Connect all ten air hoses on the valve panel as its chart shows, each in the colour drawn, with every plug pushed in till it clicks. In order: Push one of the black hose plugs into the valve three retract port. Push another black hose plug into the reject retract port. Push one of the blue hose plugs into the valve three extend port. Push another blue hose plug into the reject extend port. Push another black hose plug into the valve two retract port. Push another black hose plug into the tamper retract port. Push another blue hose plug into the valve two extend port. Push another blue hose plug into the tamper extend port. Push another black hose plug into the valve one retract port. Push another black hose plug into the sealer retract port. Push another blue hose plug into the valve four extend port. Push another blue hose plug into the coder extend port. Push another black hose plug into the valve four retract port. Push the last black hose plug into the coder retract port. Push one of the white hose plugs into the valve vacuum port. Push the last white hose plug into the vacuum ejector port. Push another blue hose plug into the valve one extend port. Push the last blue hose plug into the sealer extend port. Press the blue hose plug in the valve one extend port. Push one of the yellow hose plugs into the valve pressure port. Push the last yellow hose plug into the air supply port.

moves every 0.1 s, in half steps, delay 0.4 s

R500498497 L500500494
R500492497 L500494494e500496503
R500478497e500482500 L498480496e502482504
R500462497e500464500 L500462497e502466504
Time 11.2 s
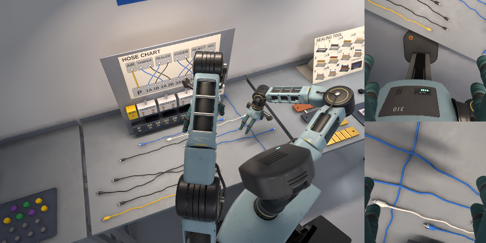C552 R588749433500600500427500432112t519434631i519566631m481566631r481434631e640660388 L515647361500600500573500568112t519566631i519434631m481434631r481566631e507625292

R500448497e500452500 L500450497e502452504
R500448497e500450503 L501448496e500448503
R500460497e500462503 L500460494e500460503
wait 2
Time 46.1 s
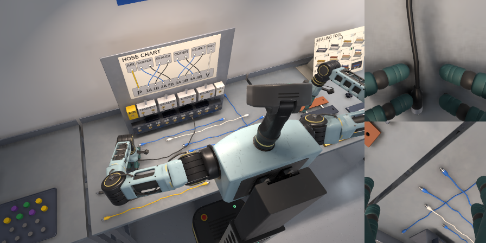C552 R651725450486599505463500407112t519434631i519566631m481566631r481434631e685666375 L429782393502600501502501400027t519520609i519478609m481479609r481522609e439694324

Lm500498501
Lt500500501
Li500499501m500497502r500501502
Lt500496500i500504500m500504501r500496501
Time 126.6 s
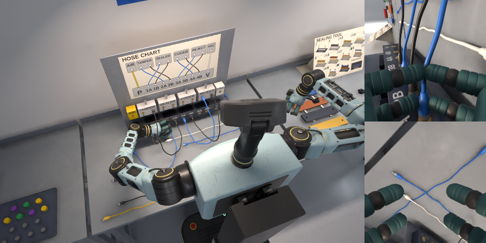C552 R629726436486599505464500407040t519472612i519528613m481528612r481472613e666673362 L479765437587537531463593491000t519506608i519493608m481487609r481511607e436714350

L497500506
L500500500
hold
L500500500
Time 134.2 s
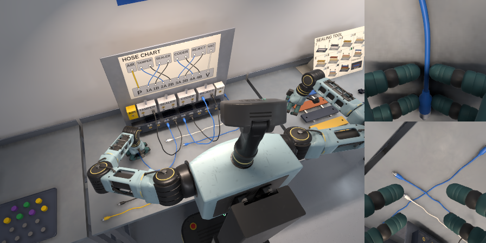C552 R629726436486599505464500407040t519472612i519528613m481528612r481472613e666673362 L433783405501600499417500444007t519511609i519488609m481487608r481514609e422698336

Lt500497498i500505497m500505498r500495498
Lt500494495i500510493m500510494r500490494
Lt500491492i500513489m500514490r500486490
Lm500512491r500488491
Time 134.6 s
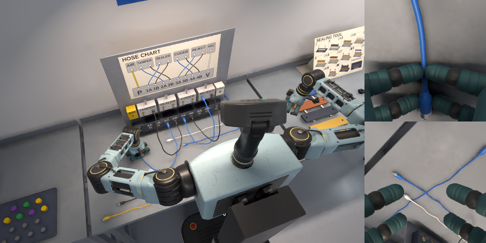C552 R629726436486599505464500407040t519472612i519528613m481528612r481472613e666673362 L433783405501600498417500444000t519507610i519491610m481486609r481514609e422698336

hold
hold
hold
hold
hold
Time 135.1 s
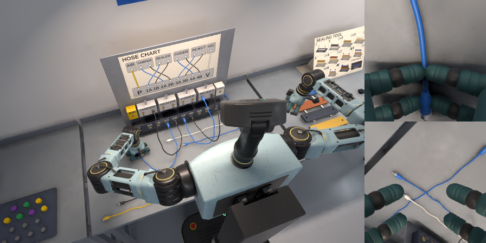C552 R629726436486599505464500407040t519472612i519528613m481528612r481472613e666673362 L433784405501600498417500444000t519507608i519492608m481489607r481512607e422698336

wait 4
L500500497
L500482497
L500460497
L503424500
L506396500500502500500
L516368503501506501500
L524350506501510501500e487450491
L539342511501516501500
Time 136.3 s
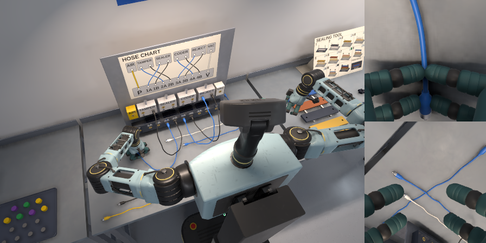C552 R629726436486599505464500407040t519472612i519528613m481528612r481472613e666673362 L433782405501600498417500444000t519507608i519492608m481489608r481512608e422697336

L555342514501520501500
L573348520503526500500
L584360527503530500500
L570392544503530500500t500492494
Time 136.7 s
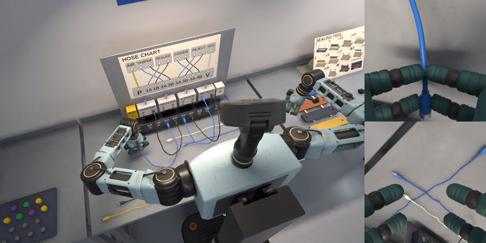C552 R629726436486599505464500407040t519472612i519528613m481528612r481472613e666673362 L435763406500600499416500446000t519507608i519492608m481489608r481512608e420691333

L549430563501524501500
L519470568500516500500
L502496564
L492508541
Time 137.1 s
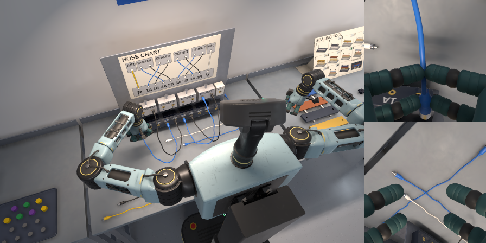C552 R629726436486599505464500407040t519472612i519528613m481528612r481472613e666673362 L443742408499600501411500455000t519507608i519492608m481489608r481512608e419685336

hold
L496502504
hold
hold
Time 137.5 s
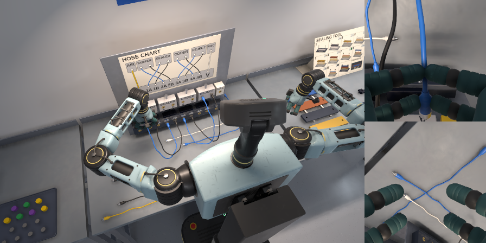C552 R629726436486599505464500407040t519472612i519528613m481528612r481472613e666673362 L450731418499600502406500467000t519507608i519492608m481489608r481512608e423684347

hold
hold
L499500504
L496500510e506494514
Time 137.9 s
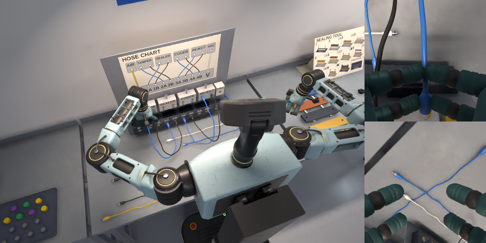C552 R629726436486599505464500407040t519472612i519528613m481528612r481472613e666673362 L449732422499600502405500467000t519507608i519492608m481489608r481512608e424684349

L494500519e510494519
L491498522e510492519
L491498522
L491498519
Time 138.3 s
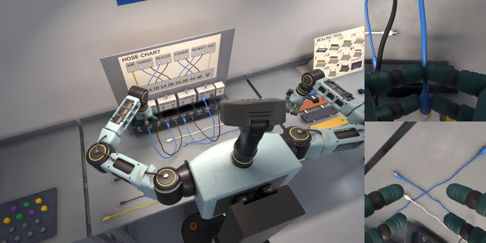C552 R629726436486599505464500407040t519472612i519528613m481528612r481472613e666673362 L449732422499600502405500467000t519507608i519492608m481489608r481512608e424684349

L491498519
L491498519501500501500
L491498522
L491500522
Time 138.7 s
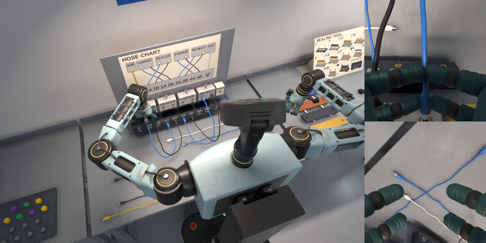C552 R629726436486599505464500407040t519472612i519528613m481528612r481472613e666673362 L448732426500600502406500467000t519506608i519492608m481489608r481512608e425683352

hold
hold
L497500503
L500500497
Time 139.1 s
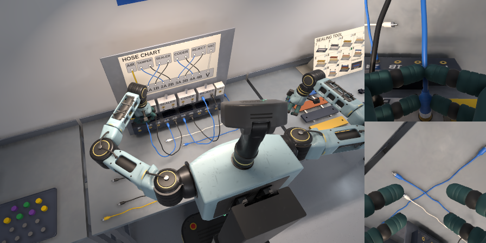C552 R629726435486599506464500407040t519472612i519528613m481528612r481472613e666673362 L448732427499600502405500467000t519506608i519492608m481489608r481512608e427683354

L500500497
hold
hold
hold
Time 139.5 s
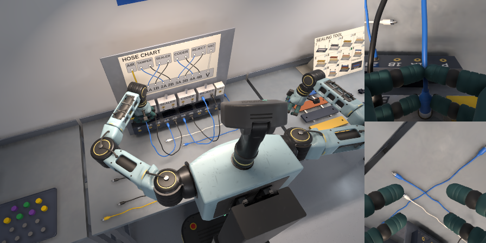C552 R629726435486599506464500407040t519472612i519528613m481528612r481472613e666673362 L447732428499600503405500467000t519506608i519492608m481489608r481512608e427683354

Lm500511492r500489492
Lt500497497i500506495m500507495r500493495
Lt500506500i500496499m500498499r500501499
Lt500513501i500489501m500492501r500507501
Lt500513501i500487501m500491501r500508501
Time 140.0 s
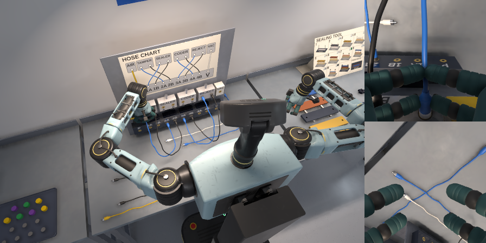C552 R629726436486599505464500407040t519472612i519528613m481528612r481472613e666673362 L447732428499600503405500467000t519506608i519492608m481489608r481512608e426683354

Lr500507501
Lt500503500i500496500m500497501r500503501
Li500499500
hold
hold
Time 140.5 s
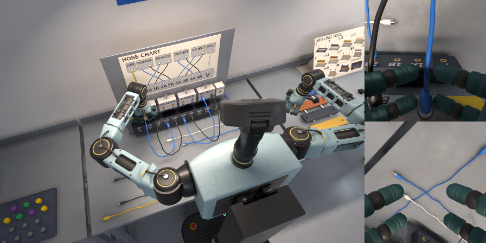C552 R629726436486599505464500407040t519472612i519528613m481528612r481472613e666673362 L447732428499600502405500467017t519517609i519484609m481483608r481517608e427683354

hold
hold
hold
L498498496
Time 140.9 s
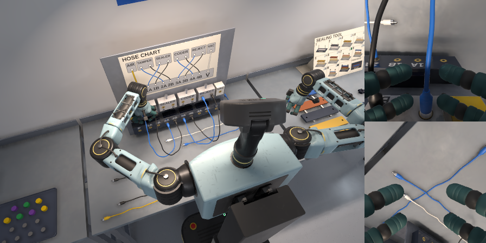C552 R629726436486599505464500407040t519472612i519528613m481528612r481472613e666673362 L447732428499600502405500467024t519520609i519480609m481480609r481520609e426683354

hold
hold
L500480492t500508504i500492504m500492504r500508504
L503460484
L512440457m500493503r500507503
